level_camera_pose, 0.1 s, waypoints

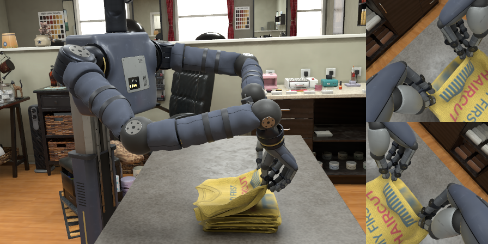R 210 404 983, -33 93 16, 90 26 36, 0, tips 16 39 124, 23 50 126, 7 50 126, -13 47 121, -28 49 109. L 220 404 1104, -35 93 -12, -84 -26 48, 0, tips 16 -40 125, 22 -54 127, 4 -53 127, -12 -47 122, -28 -49 109. Base. Camera 543, -1 23 97, 100 4 0
R552601496467593516590526536000t500500500i500500500m500500500r500500500l500500500 L555601526465593488416474548000t500500500i500500500m500500500r500500500l500500500 B500500500

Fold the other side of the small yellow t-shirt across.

R557607496469594516590524536000t503530485i496481491m499490494r500501500l500502500 L559607526464593488416474548000t500483493i498511496m501507496l500499500
